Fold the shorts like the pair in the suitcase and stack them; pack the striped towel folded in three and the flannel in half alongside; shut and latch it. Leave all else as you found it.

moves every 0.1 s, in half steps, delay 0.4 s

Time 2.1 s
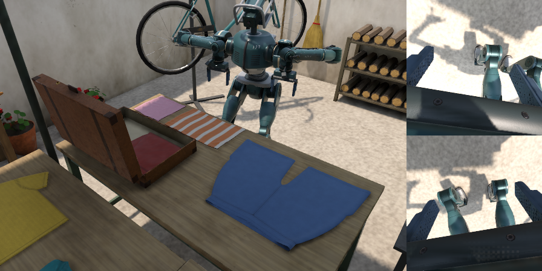C535 R523717692500600501414500550110e472667750 L609715652500600500414500550110e678673681

B534540523
B535541523
B535541524
B535541524
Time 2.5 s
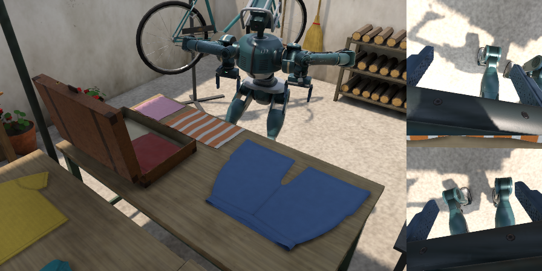C535 R536717668500600501410500544110e481667723 L625715634500600500410500544110e691673667

B536541524
B536541524
B535541524
B534540524
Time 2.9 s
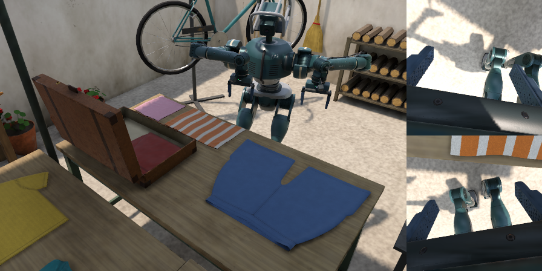C535 R552717643500600501407500538110e493667694 L642716615500600500407500538110e706673653

B534540523
B534539523
B533538522
B532537522
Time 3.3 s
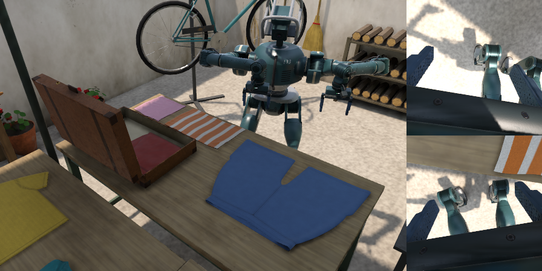C535 R569717618500600501405499531110e507667665 L662716598500600500405500531110e722673640

B531536521
B529534520
B528533519
B527531518
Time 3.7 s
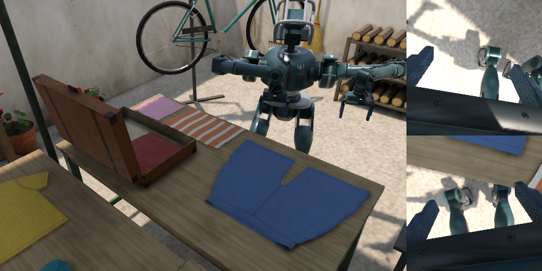C535 R587717597500600501403500525110e522667639 L681715583500600500403500525110e739673629

B526529517
B524527516
B522525515
B520523513
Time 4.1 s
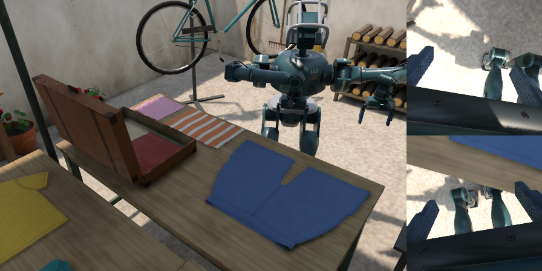C535 R602717581500600501402499519110e537667617 L696716572500600500402500519110e754673620

B518521512
B516518511
B513515509
B511513508
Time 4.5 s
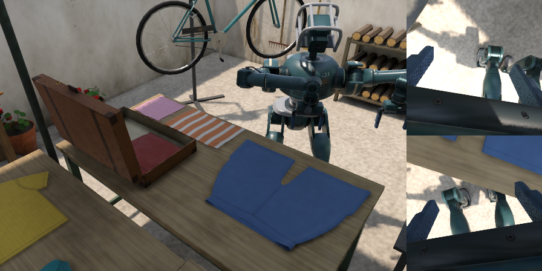C535 R618717566500600501401499514110e550667600 L713716562500600500401500514110e766673613

B509511506
B507508505
B505505503
B503503502
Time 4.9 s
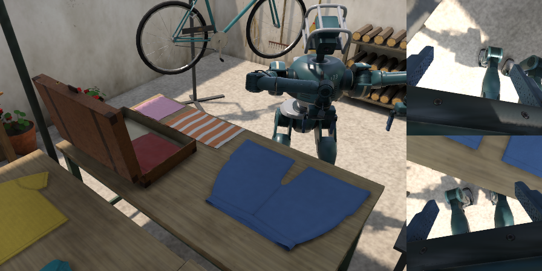C535 R628717558500600501401499511110e559667589 L722716556500600500401500511110e775673609

hold
hold
hold
B501500500
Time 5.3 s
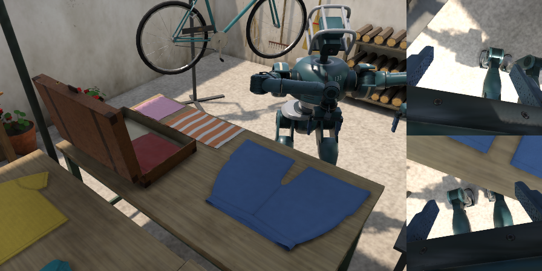C535 R632717554500600501400499510110e563667584 L727716554500600500400500510110e779673608

B509497500
B519493500
B524491499
B517494499
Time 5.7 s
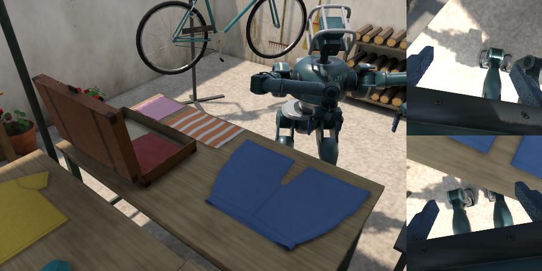C535 R632717554500600501400500510110e563667583 L727715554500600500400500510110e779673607

hold
hold
B500500500
B502499500
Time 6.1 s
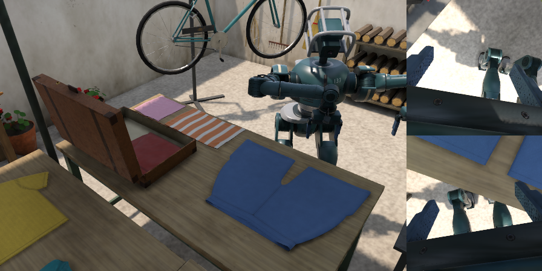C535 R628717547500600501401500510110e560667577 L723716546500600500401500510110e776673601

B504499500
B505498500
B505498500
B506498500
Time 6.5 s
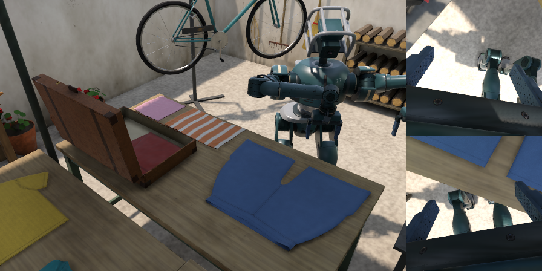C535 R628717546500600501400500510110e560667576 L723715546500600500400500510110e775673599

B507498500
B508497500
B508497500
B508497499
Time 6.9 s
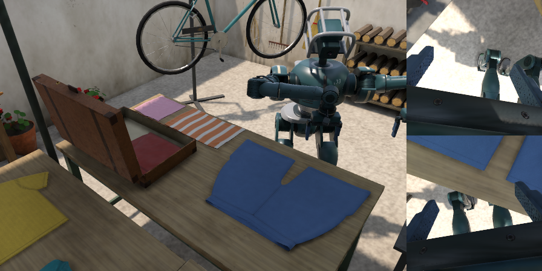C535 R627717544500600501400500510110e559667574 L722716544500600500400500510110e775673598

B509497499
B509496500
B510496500
B510496500
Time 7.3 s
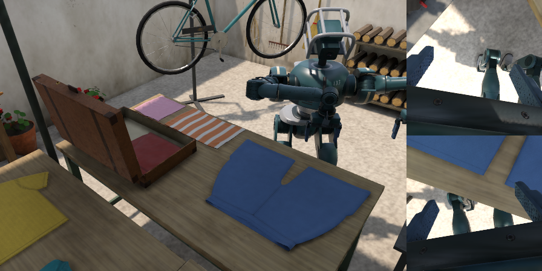C535 R626717541500600501400500510110e557667571 L720715541500600500401500510110e773673595

B510497500
B510497500
B510496500
B510496499
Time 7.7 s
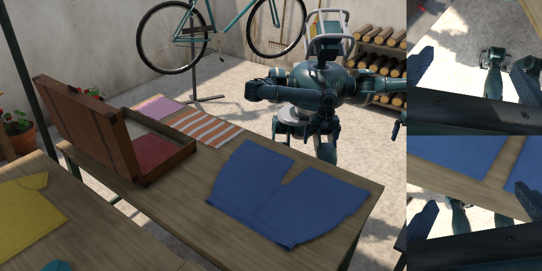C535 R623717537500600501401500510110e555667567 L718715537500600500401500510110e771673591

B510496499
B510496500
B510496500
B509497500
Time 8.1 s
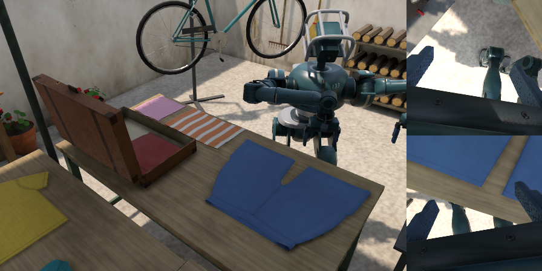C535 R622717533500600501401500510110e553667563 L716716533500600500401500510110e769673586

B509497500
B508497500
B508497500
B507498500
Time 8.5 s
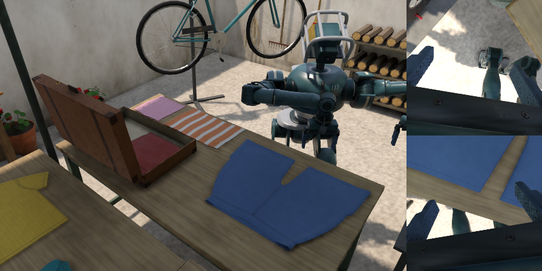C535 R619717529500600501401500510110e551667559 L714715529500600500401500510110e767673582

B506498500
B506498499
B505498499
B504498500
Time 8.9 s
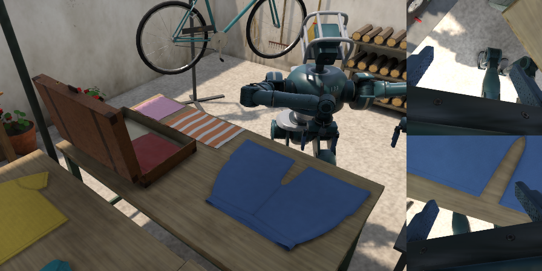C535 R618717526500600501401500510110e549667556 L712715525500600500401500510110e765673579

B503499500
B502499500
hold
hold
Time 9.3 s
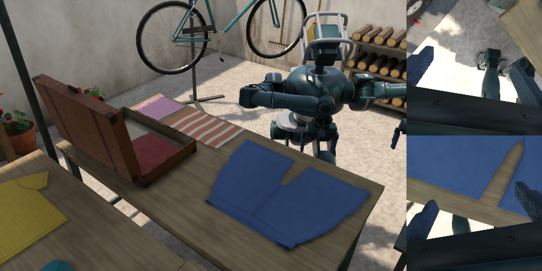C535 R616717523500600501401500510110e548667553 L711716523500600500401500510110e764673576

hold
hold
hold
hold
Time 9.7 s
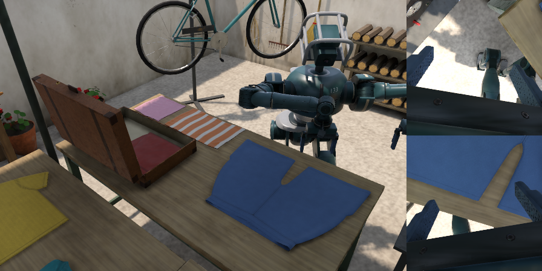C535 R616717523500600501401500510110e548667553 L711716522500600500401500510110e764673575

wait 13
R490508478495502502496 L487508494500504500496
R481518454490504502492 L475518487500510500492
R474522440488506502500 L469522482500514500500
R471522437488508503494 L467522481500514500494
R469524432485508504500 L463524480500514500500
R468528427483508504494 L461528479500516500494
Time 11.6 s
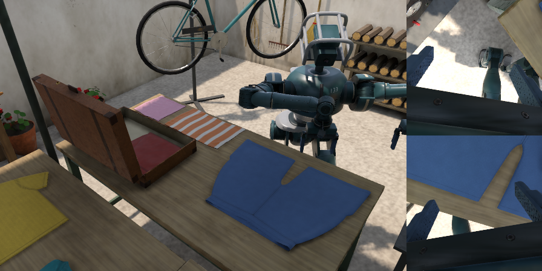C535 R615717521499600499401499511107e548667553 L710716522500600500401500511107e763673575

R465530419482508505500 L458530477500516500500
R462532416482508505493 L454530476499518502493
R459532408481510505500 L450534474499520502500
R458534405479510504493e511516490 L448536473500520500493e460490456
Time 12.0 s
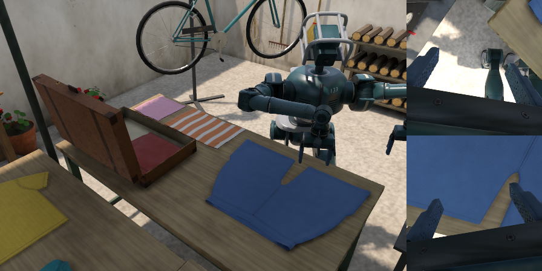C535 R610722508497599490401498516096e547670552 L703721518500600500402500522096e759670568

R458534405478510506500 L447536471500520500500
R456534405478510506493 L448536473500520500493
R459532408478510506500 L450534474499520502500
R461530413481508505495 L452532475497520501495
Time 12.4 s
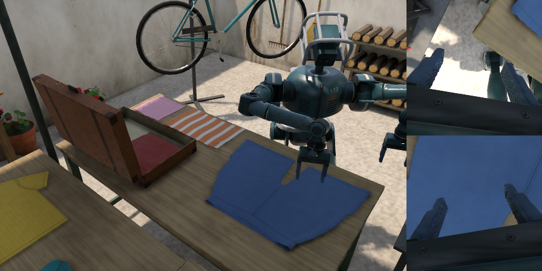C535 R602729490492597478403497523083e548674550 L693728513500600500406500535083e752669559

R463528419481508505500 L456530476498518499500
R466528424483508504495 L459528478500516500495
R469526430483508504500 L463526480500514500500
R473522436485506504496 L465524480499514502496
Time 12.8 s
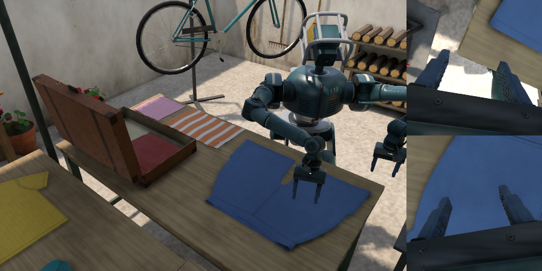C535 R592737469486592464405498531069e552679547 L681736507500600500413500549069e743669549

R475518441486506503500 L469520482499514502500e468504479
R479516449488506503500 L474518484500512500500
R489510471 L482512490
R498504488
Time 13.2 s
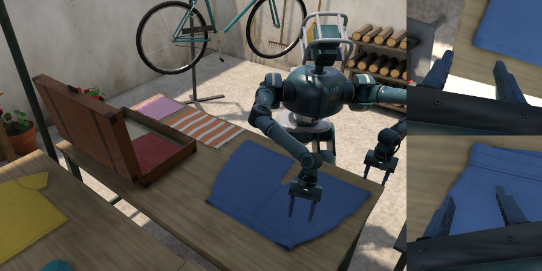C535 R585743453481587454407499536059e559686543 L672742502501600500419500559059e734671542

R501500498498500499500
hold
hold
R498504499 L500506500
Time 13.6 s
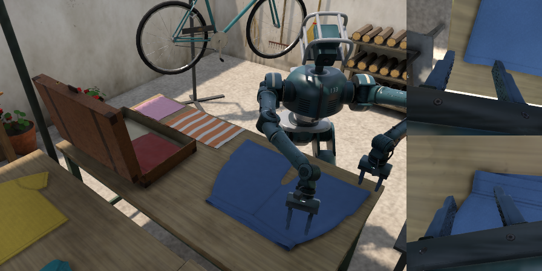C535 R580746443477583449408499540055e567691541 L667746499500600500424500565055e728672539

R496512498500500500497 L497514501500500500497
R493520497 L494522499
R491524496 L493528497
R488526497 L493532497
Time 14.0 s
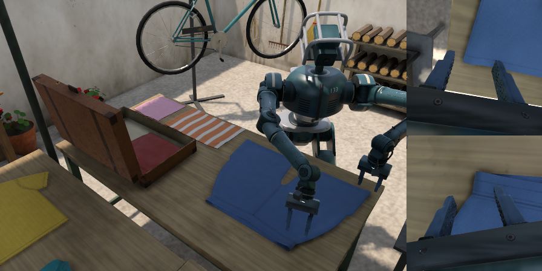C535 R580746443478583448408500540055e567691541 L667746499500600500424500565055e729672539

R490526498 L494530499
R491520496 L496524500
R493514497 L496518498
hold
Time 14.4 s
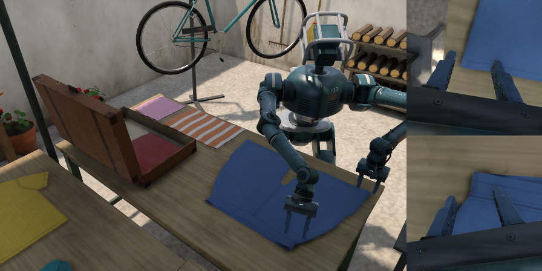C535 R579750442478583448408500540052e568693541 L666750499500600500424500565052e727674537

hold
hold
R500504500 L500506500
R500508500 L500510500
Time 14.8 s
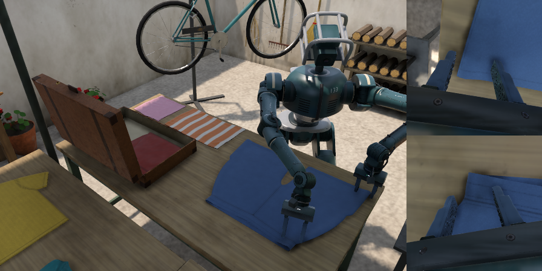C535 R577754442478583448408500540052e569696541 L664756498500600500424500565052e726677536

R500508500
hold
hold
R500504500500500500497 L500504500
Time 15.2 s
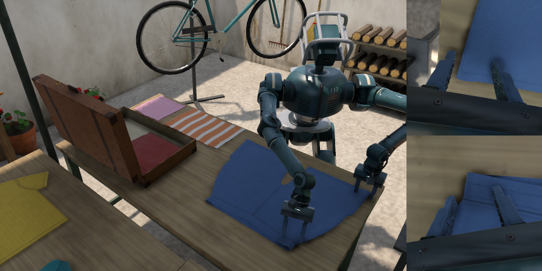C535 R577755442478583448408500540052e569696541 L664757498500600500424500565052e726678536

R500508500 L500508500
hold
R500502500
hold
hold
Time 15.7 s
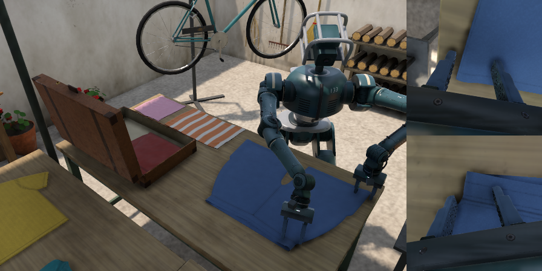C535 R577756442478583448408500540049e569697541 L664757498500600500424500565052e726678536

hold
hold
R500506500 L500508500
R500508500 L500512500
R500508500
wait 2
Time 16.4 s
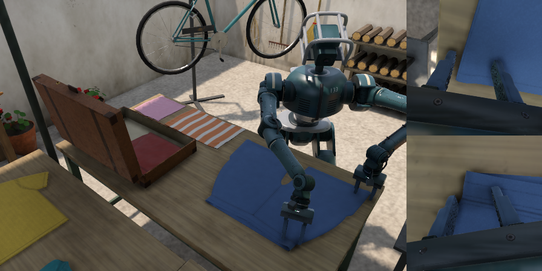C535 R577757442478582448408500540049e569698541 L664758498500600500424500565052e726678536

R497508501501500498496 L499512502500500500493
R497508501501500498490 L497510503498500499488
R497508501 L497510503499500497500
R497508501501500498495 L499510502499500497493
L499510502
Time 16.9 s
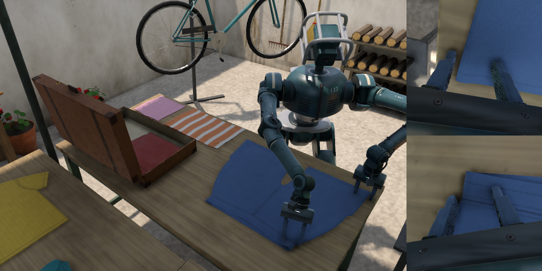C535 R577757442477582448408500540049e569698541 L664758498499600500424499565052e726679536

R497508501501500498495 L499510502501500498495
R495508502 L498510504
R495508502500500500495 L498510504501500498494
R495508502 L498510504
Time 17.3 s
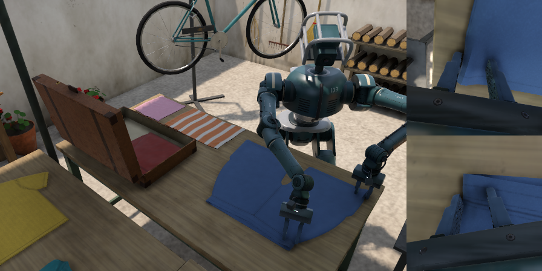C535 R576757442477582448408500540034e568698541 L663758499499600500425499566035e726679536

R495508502501500498495 L499510502499500497495e494492499
R493506501 L498508504e494492499
R495506502503500499495 L498508504501500498495
R493506501502500501500 L498508504
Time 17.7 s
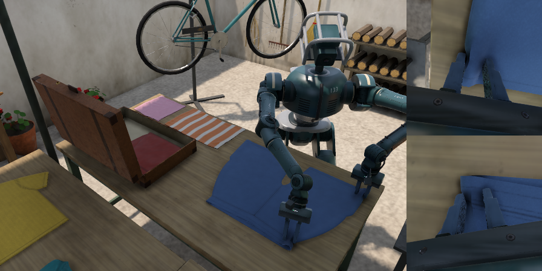C535 R575757442478582447408500540025e566697542 L662758500499600500424499566024e725679535

R495506502500500500495 L498508504501500498495
R493506501 L498508505
R493506501502500501497 L498508504501500498497
R492506503 L498508505
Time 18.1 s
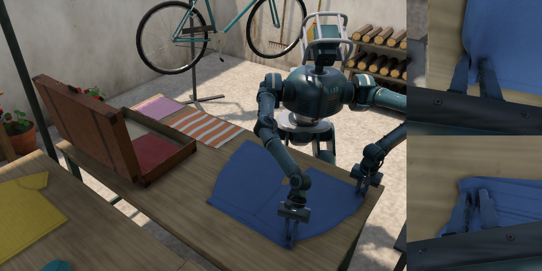C535 R574757443478582448408501540015e565697542 L662758500499600499425500566015e724677535

R490506502 L498508504
L498508505
R491506500
L498506504
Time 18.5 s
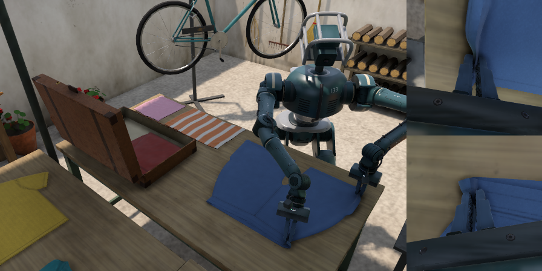C535 R574757443478582448408500539007e564697542 L661758501500600499425500566006e724677535

L498506504502500501495
hold
hold
hold
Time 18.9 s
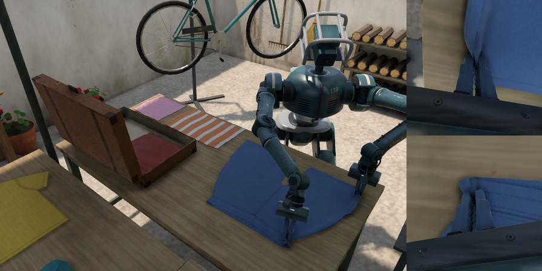C535 R573757443478582448408500539007e563697542 L661758502500600499424500566005e724677535

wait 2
R496500500499502497500 L499494502499500497500
R496494500 L498480505
R495488502499504497500 L495470507497500497500
R497484501497504497495 L495466507498500495500
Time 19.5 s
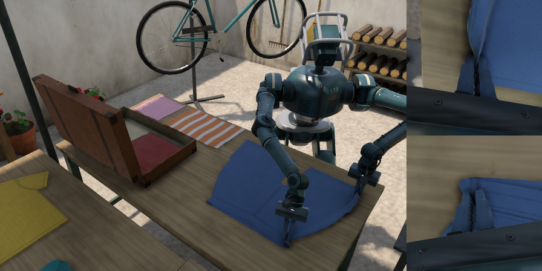C535 R573757444478582448408500539007e563697542 L660758502499600499425500566004e724677535

R497482501498504495500 L493466506498500495500
R499482502498502495500 L491464507497500497500
R499482502497502497500 L490462509497500497500
R497484501497504497500 L489460510497500497500e487468505
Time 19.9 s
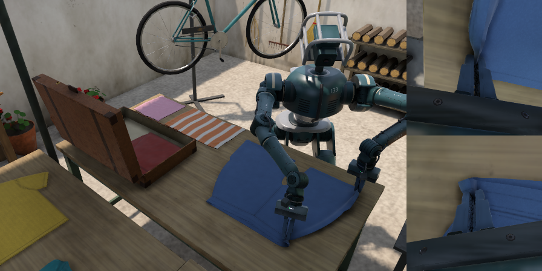C535 R572755444479582448409503541006e561696543 L660753503501600498425502566004e724675536

R497484501498504495500 L485462513495500496500e485468504
R499484502497504492500 L483462514493500495500
R499484502496504494500 L480462515493500497500
R497484503496504494500 L479460519493500497500
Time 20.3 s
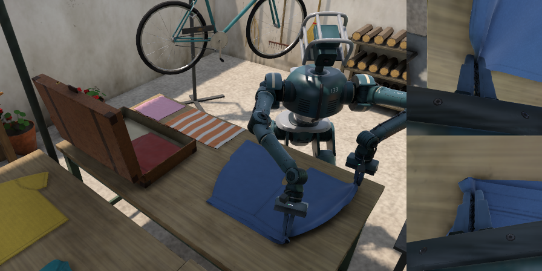C535 R572751444480582446410506543004e558693543 L657745504504600496425506565004e722671536

R497484503496504494500 L476460520493500497500
R497484503497504492500 L473462521493502497500
R497486503497504492500 L473466523493502497500
R497486503496504494500 L472468525493500497500
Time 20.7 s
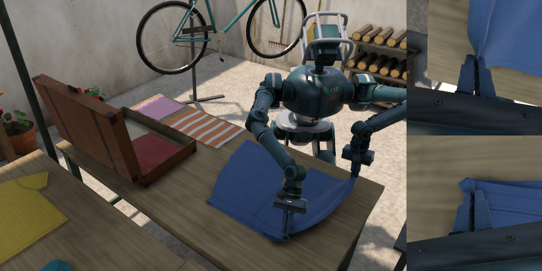C535 R572748445482582445411511545004e556691544 L654737508507599491425511565004e719665537

R495488502496504494500 L472470525493500497500
R495490502496504494500 L472474525495500498500e474472509
R497492503498504495500 L472476525495500498500
R496492505497504497500 L473480523495500498500
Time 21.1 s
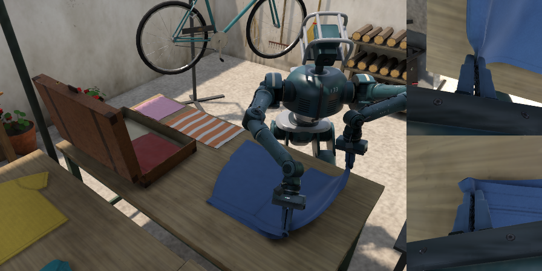C535 R571745445485581444414517547004e552690546 L648729512509598485426517565004e715659538

R497494503497504497500 L475482522495502498500
R497496503497502497500 L475484522494502499500
R497494503498502495500 L475484522
R497494503 L479488519496500498500
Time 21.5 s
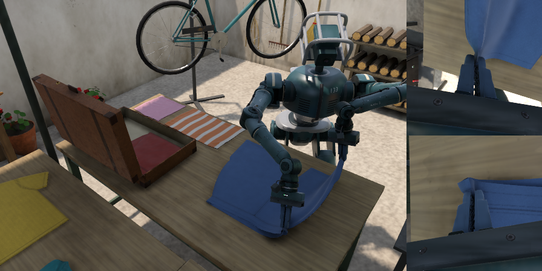C535 R570742446486581442416521550004e550689547 L642723518511597481426521564004e710654540

R498498499499502497500 L488492512
hold
R500500500 L500500500
hold
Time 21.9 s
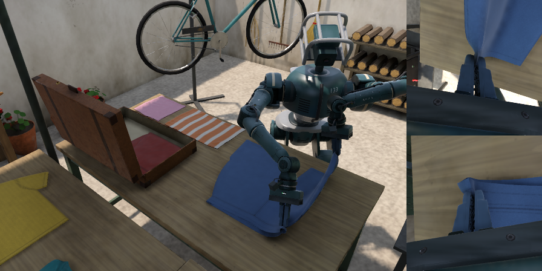C535 R569741447488580441417524551004e547688548 L637720523511597477427524564004e705651541

hold
hold
hold
hold
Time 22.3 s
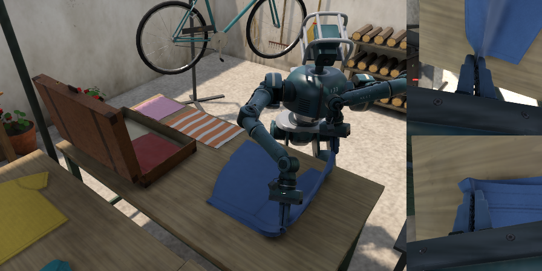C535 R569741447488580441418525551004e547688548 L636720524512596477427524564004e703650541

hold
hold
hold
hold
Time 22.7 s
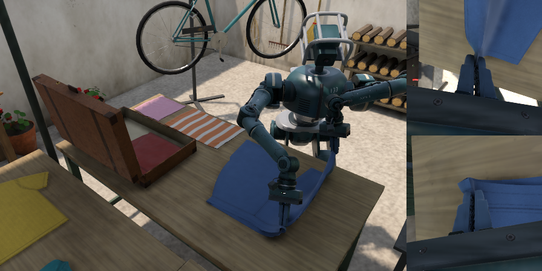C535 R569741447488580441418525551004e547688548 L636720524512596477427524564004e703650541

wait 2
B499499500
B496495500
B493490500
B489484500
B486480500
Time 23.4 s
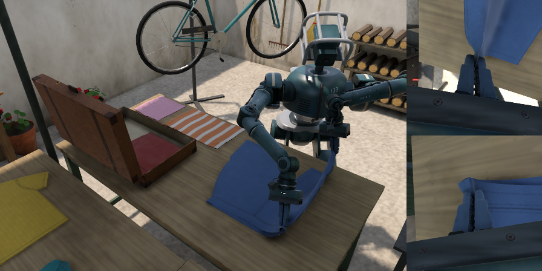C535 R569741447488580441418525551004e547688548 L636720524512596477427524564004e703650541

B483476500
B480472500
R500500500 B478468500
B476466500
